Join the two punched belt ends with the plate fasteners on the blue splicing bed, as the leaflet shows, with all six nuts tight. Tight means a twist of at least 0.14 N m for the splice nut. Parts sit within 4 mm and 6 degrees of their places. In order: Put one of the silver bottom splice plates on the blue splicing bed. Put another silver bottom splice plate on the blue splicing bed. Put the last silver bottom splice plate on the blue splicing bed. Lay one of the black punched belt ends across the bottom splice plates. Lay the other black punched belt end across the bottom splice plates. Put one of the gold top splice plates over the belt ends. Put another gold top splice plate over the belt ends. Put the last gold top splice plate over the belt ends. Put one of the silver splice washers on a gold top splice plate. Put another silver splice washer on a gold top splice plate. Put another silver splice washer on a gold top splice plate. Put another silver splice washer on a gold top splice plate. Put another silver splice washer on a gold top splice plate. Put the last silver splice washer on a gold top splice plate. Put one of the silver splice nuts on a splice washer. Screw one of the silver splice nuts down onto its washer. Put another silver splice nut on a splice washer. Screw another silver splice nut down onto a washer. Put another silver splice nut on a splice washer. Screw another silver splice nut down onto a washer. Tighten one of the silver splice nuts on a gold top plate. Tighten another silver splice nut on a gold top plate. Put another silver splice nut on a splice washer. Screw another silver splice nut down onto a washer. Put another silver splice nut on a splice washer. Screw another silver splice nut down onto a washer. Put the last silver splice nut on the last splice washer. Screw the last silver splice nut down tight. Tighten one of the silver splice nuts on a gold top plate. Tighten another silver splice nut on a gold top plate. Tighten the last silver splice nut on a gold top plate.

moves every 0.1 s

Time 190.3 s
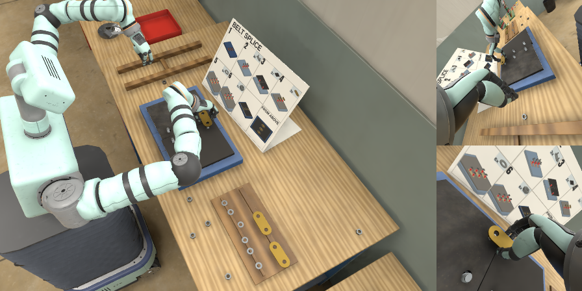C556 R489743442501600500591499541030t514518605i518560605m503560605e477691357 L431721491499600500422499563000t511460602i518463604m503459605e344689516

hold
hold
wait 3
Rt499511498m501496499
hold
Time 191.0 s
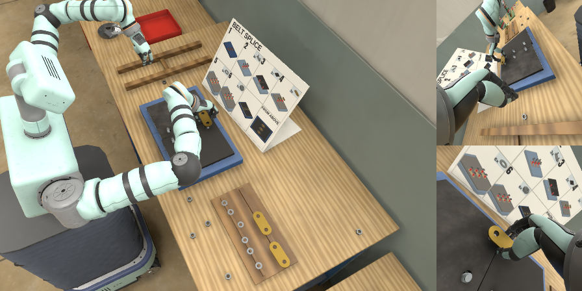C556 R489743442501600500591499541030t513518604i518560605m503560605e477691357 L431721491499600500422499563000t511460602i518463604m503459605e344689516

hold
hold
hold
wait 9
Rt502512498
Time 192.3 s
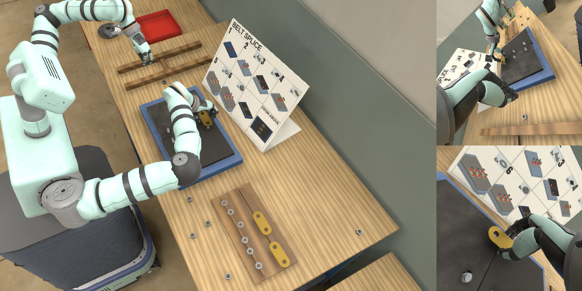C556 R489743442501600500591499541030t512518604i518560605m504560605e477691357 L431721491499600500422499563000t511460602i518463604m503459605e344689516

hold
hold
hold
hold
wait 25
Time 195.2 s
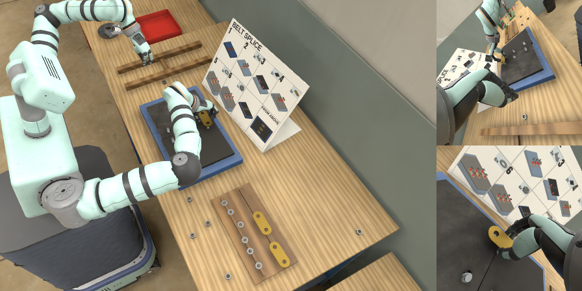C556 R489743442501600500591499541030t513518605i518560605m504560605e477691357 L431721491499600500422499563000t511460602i518463604m503459605e344689516

R500498497
hold
R499499497500499500500
R499499497
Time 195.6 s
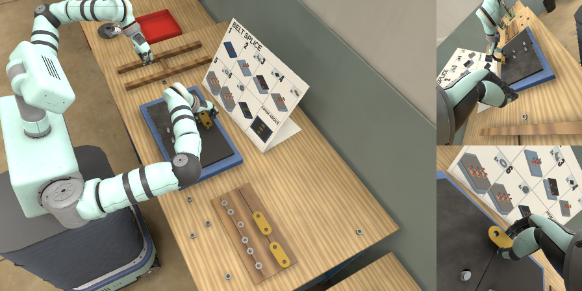C556 R489743441501600500591499542030t513518605i518560605m504560605e477691357 L431721491499600500422499563000t511460602i518463604m503459605e344689516

R499500498
R499502498
R499502498
R499502499
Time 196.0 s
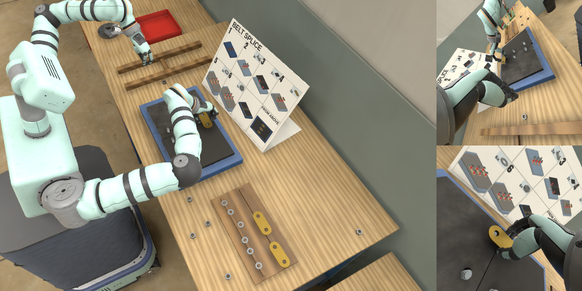C556 R489744441501600500591499542030t514518605i518560605m504560605e478692357 L431721491499600500422499563000t511460602i518463604m503459605e344689516

R500503499
R500503499
hold
hold
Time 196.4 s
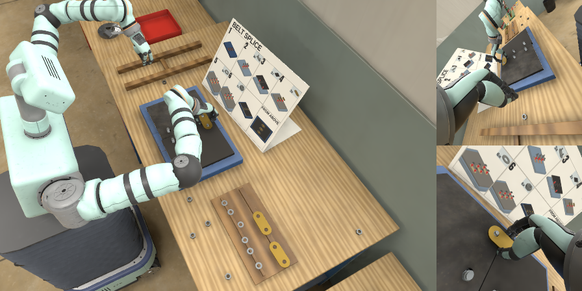C556 R489746441501600500591499542030t513518605i518560605m504560605e478693357 L431721491499600500422499563000t511460602i518463604m503459605e344689516

hold
hold
hold
Rt500511498i499492498m500497500
hold
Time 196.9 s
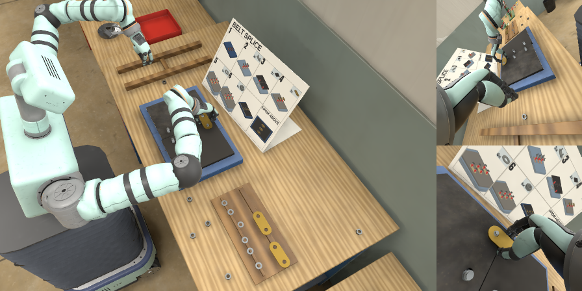C556 R489746441501600500591499542030t513518605i518560605m504560605e478693357 L431721491499600500422499563000t511460602i518463604m503459605e344689516

hold
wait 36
Rt500510498i500494499
Rt500505499i500497499m500499499
Rt500499500i500501500m500501500
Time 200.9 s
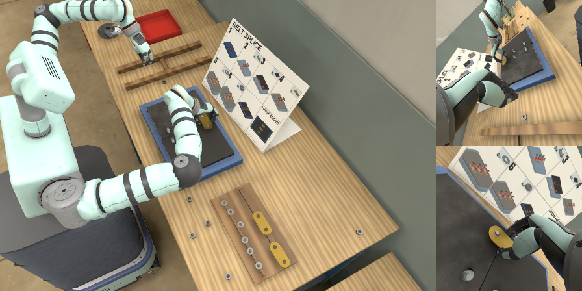C556 R489746441501600500591499542030t513518605i517560605m504561605e478693357 L431721491499600500422499563000t511460602i518463604m503459605e344689516

Rt500499500
Rt500498500i500502500m500502500
Rt500498500i500502500m500503500
Rt500496500i500504500m500504500
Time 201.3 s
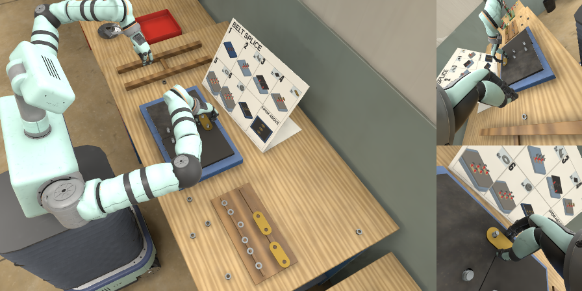C556 R489745441501600500591499542035t513516605i517562605m504563605e478693357 L431721491499600500422499563000t511460602i518463604m503459605e344689516

Rt500493500i500507500m500507500
hold
hold
Ri500502500
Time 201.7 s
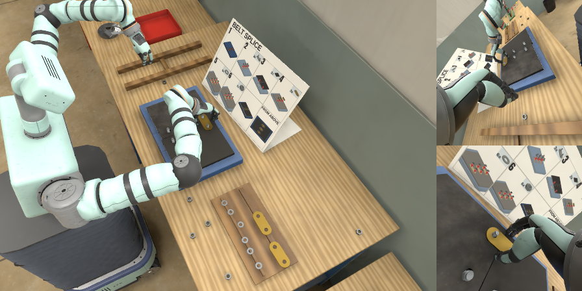C556 R489745441501600500591499542048t513509605i517569605m504570605e478693357 L431721491499600500422499563000t511460602i518463604m503459605e344689516

hold
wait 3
R499492498
R499484498
R500477496
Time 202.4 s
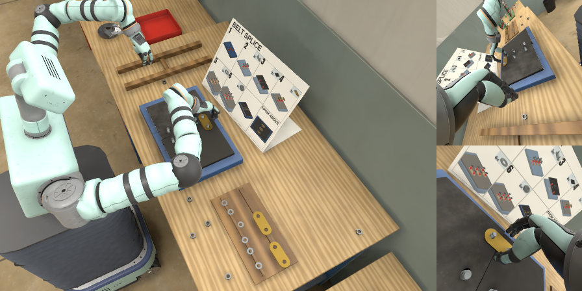C556 R489743441501600500591499542049t513509605i518569605m504570605e477691356 L431721491499600500422499563000t511460602i518463604m503459605e344689516

R503473492e499484494
R507477482
R512483471
R517490462500499500500
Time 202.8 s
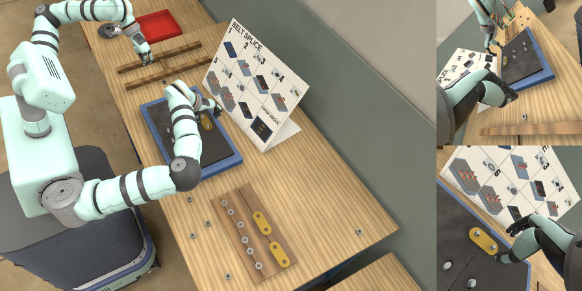C556 R492733434501600500591499542049t513509605i518569605m504570605e478685348 L431721491499600500422499563000t511460602i518463604m503459605e344689516

R520497457
R521499455
R521498454
R521499454
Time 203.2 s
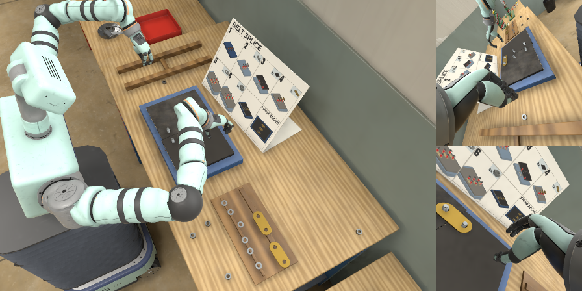C556 R500733417501600500590499543049t513509605i518569605m504570605e479687329 L431721490499600500422499563000t511460602i518463604m503459605e344689516

R521501453
R521501454499499500500
R521500455
R520499456
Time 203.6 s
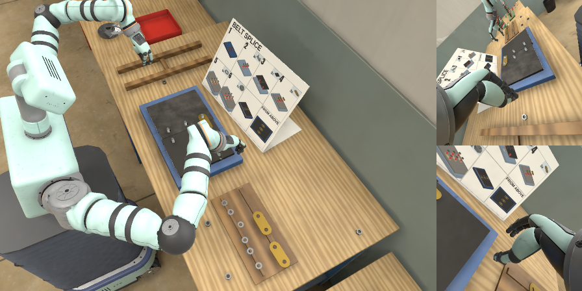C556 R510734397501600500590499544049t513509605i518569605m504570605e474688310 L431721490499600500422499563000t511460602i518463604m503459605e344689516

R520499456
R520498456
R520498456
R520498455500499500500
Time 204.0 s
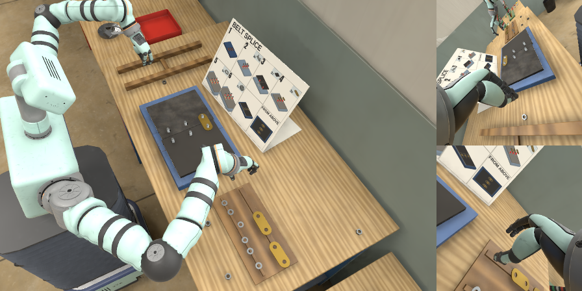C556 R520733375501600499590499544049t513509605i517569605m504570605e467688297 L431721490499600500422499563000t511460602i518463604m503459605e344689516

R520499455
R520499455
R521497455e488496487
R520503458500500500500e491497491
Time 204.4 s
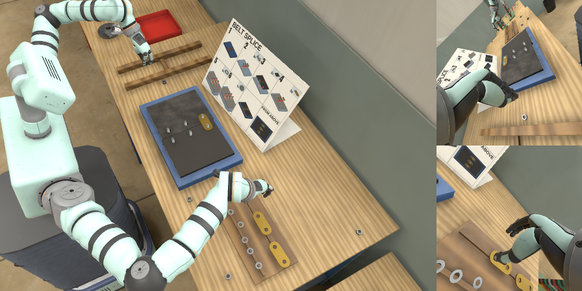C556 R530733355501600500589499545049t513509605i517569605m504570605e460687288 L431721490499600500422499563000t511460602i518463604m503459605e344689516

R517513463
R511522476
R504528489
R500529497
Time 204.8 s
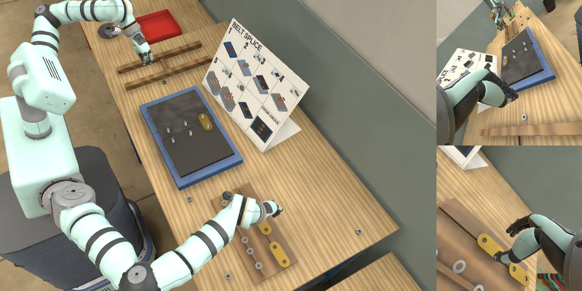C556 R536743344501600500589499545049t513509605i517569605m504570605e459689286 L431721490499600500422499563000t511460602i518463604m503459605e344689516

R498524500
R498517501
R499511500
R499506500
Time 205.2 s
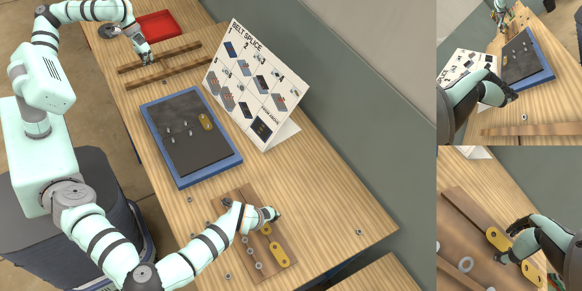C556 R536752344501600500589499545049t513509605i517569605m504570605e460691286 L431721490499600500422499563000t511460602i518463604m503459605e344689516

hold
hold
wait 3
R499498501
hold
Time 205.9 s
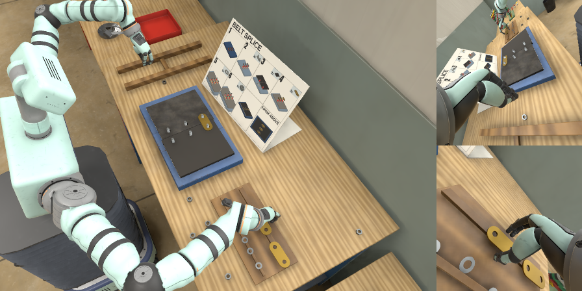C556 R536752344501600500589499545049t513509605i517569605m504570605e460692286 L431721490499600500422499563000t511460602i518463604m503459605e344689516

hold
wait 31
R498500500
R498501501
R499501501
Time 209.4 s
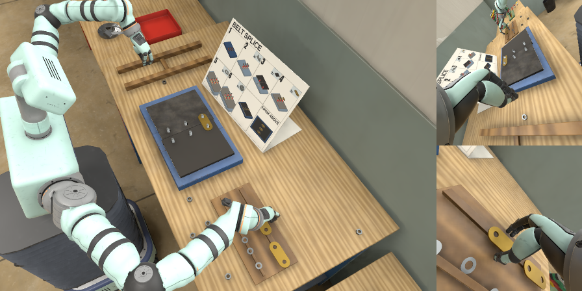C556 R535753345501600500590499545049t513509605i517569605m504570605e460692286 L431721490499600500422499563000t511460602i518463604m503459605e344689516

R499501501
hold
hold
hold
Rt500505500i500495500m500495500
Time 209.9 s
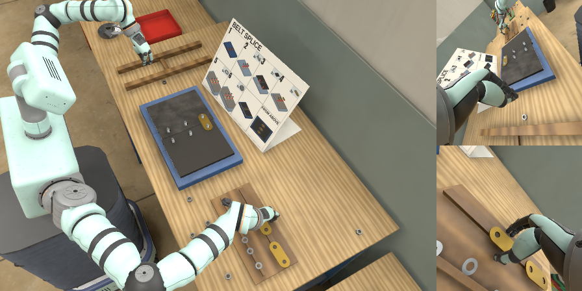C556 R535754345501600500589499545048t513509605i517569605m504570605e460692286 L431721490499600500422499563000t511460602i518463604m503459605e344689516

hold
Rt500505500i500495500m500495500
Rt500505500i500495500m500495500
Rt500504500i500495500m500495500
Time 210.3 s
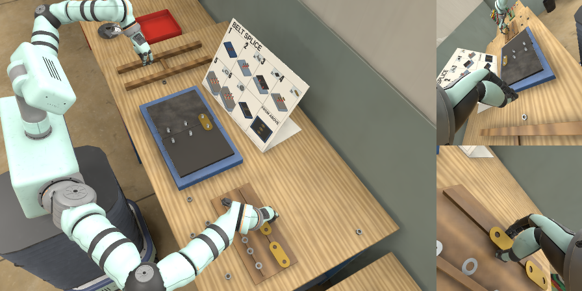C556 R535754345501600500589499545037t513514605i517564605m504564605e460692286 L431721490499600500422499563000t511460602i518463604m503459605e344689516

Rt500504500i500495500m500495500
Rt500505500i500495500m500495500
Rt500501500i500499500m500499500
Rt500505499i500497499m500499499
Rt500510498i500494499m500498499
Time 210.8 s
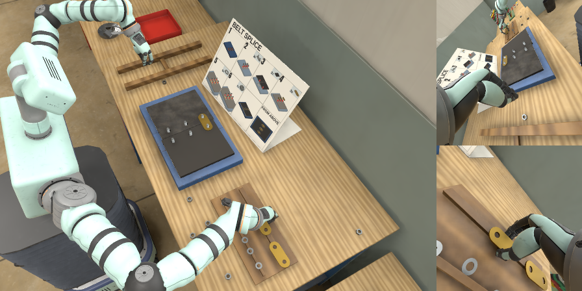C556 R535754345501600500589499545031t513516605i517560605m504560605e460692286 L431721490499600500422499563000t511460602i518463604m503459605e344689516

Rt501514497i500492498m500496499
Rm500496499
Rt501513497i500491498m500494499
hold
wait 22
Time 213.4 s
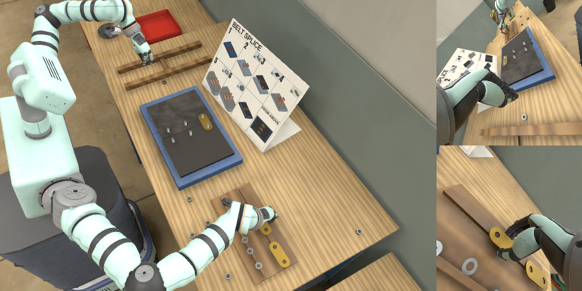C556 R535754345501600500589499545030t513517604i518559605m504560606e460692286 L431721490499600500422499563000t511460602i518463604m503459605e344689516

R498494500
R498489500
R499483500
R499479500
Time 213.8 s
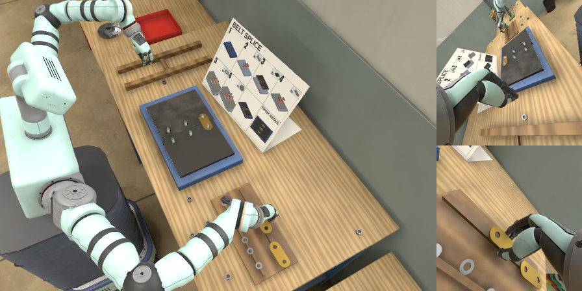C556 R535749345501600500590499545030t513517604i518559605m504560606e460691286 L431721490499600500422499563000t511460602i518463604m503459605e344689516

R498475501
R498473503
R493472508
R487474515
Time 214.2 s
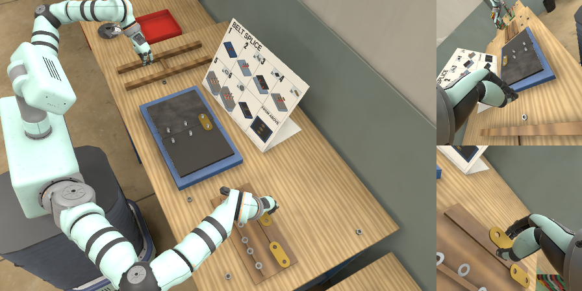C556 R533738348501600500590499545030t513517604i518559605m504560606e459688286 L431721490499600500422499563000t511460602i518463604m503459605e344689516

R480482525
R474490534
R472495537t502513497m500495498
R473497537500501500500
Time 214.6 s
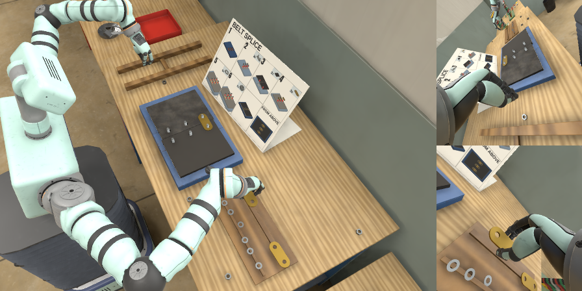C556 R522734362502600499590499544029t513517604i518559605m504559605e461687288 L431721490499600500422499563000t511460602i518463604m503459605e344689516

R474498536e514499517
R474498536
R473497536
R473499537500500501500
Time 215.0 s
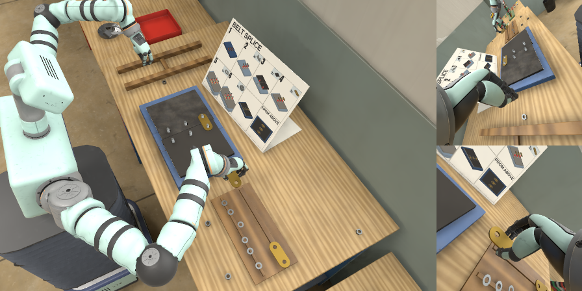C556 R511734379501600499590499543029t514517604i518559605m504559605e466687296 L431721490499600500422499563000t511460602i518463604m503459605e344689516

R474498536
R474498535
R473498535501501500500
R472498535
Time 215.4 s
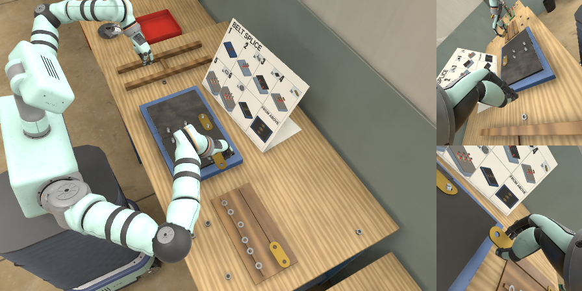C556 R499734395501600500591499542029t514517604i518559605m504559605e473687308 L431721490499600500422499563000t511460602i518463604m503459605e344689516

R473497535e512495537
R474497535
R473498535
R473498534
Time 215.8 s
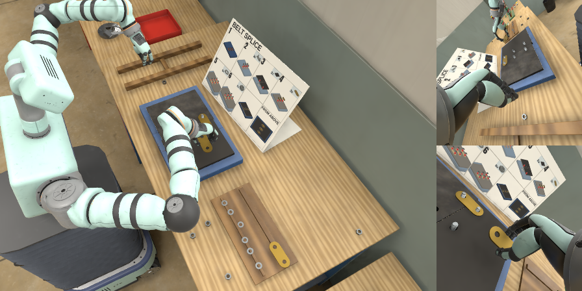C556 R488734411501600500591499542029t514517604i518559605m504559605e478685324 L431721491499600500422499563000t511460602i518463604m503459605e344688516

R473497534500501500500
R474497533t500513497
R476499531
R478502529
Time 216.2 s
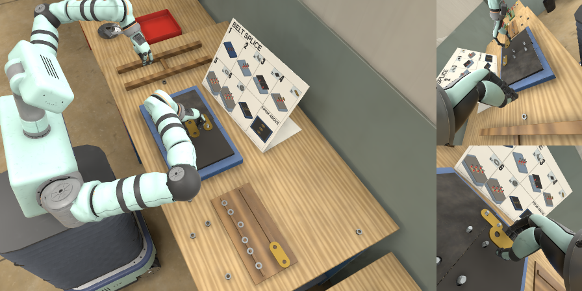C556 R477734426501600499591499541029t514517604i518559605m504559605e478682343 L431721491499600500422499563000t511460602i518463604m503459605e344688516

R483505524
R488509517
R492512511
R494512507501500500500
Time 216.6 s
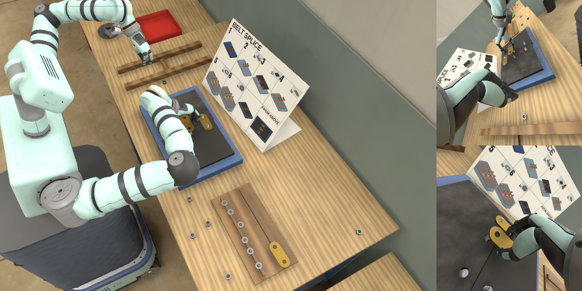C556 R472739433501600499591499541029t514517604i518559605m504559605e477684353 L431721491499600500422499563000t511460602i518463604m503459605e344688516

R496510504
R498507501
R499503499
hold
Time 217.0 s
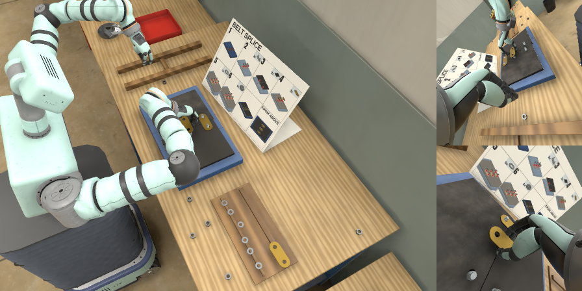C556 R471742434501600500591499541029t514517604i518559605m504559605e477686355 L431721491499600500422499563000t511460602i518463604m503459605e344688516

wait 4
R500498498
hold
Rt499513497
hold
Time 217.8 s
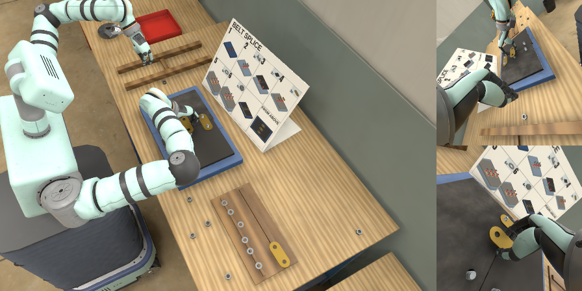C556 R472742434501600500591499541029t514517604i518559605m504559605e477686355 L431721491499600500422499563000t511460602i518463604m503459605e344688516

hold
hold
hold
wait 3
Rt502513498i499492498
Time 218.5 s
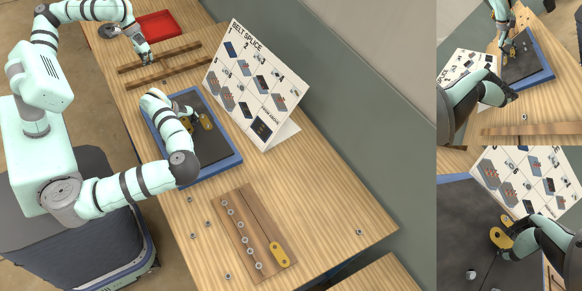C556 R472742434501600500591499541029t512517604i518559605m504559605e477686355 L431721491499600500422499563000t511460602i518463604m503459605e344688516

hold
hold
hold
hold
